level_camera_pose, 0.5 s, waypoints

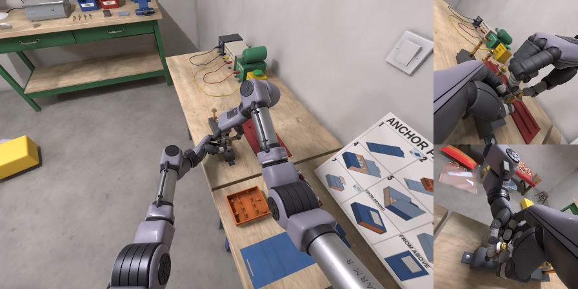R 42 558 460, -1 100 0, -100 -1 -6, 11, tips 15 28 108, 22 65 109, 5 44 74, -11 40 66, -27 38 59. L 45 585 457, 99 16 2, 2 0 -100, 2, tips 15 -39 124, 21 -55 125, 5 -56 125, -12 -43 56, -28 -40 51. Base. Head -16 52. Camera 1457, 0 78 62, 100 0 0
R510640365499600500400499494011t500500500i500500500m500500500r500500500l500500500 L511646364599516502502500400002t500500500i500500500m500500500r500500500l500500500 B500500500 E500500

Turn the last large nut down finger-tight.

R510640365499600500400499494005t500505500i499495500 L511646364599516502502500400000t501484494i500508497m500511495
